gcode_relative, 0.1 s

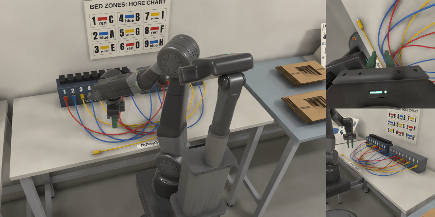R 325 175 117, 1 -1 -100, 97 -25 1, 25. Base. Camera -611 331 1006, 71 -28 -65, -33 -94 6

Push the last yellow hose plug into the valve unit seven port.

G91 G1 X-11.5 Y23.4 Z-3.9 A0.1 B-0.1 C3.3 S24.8
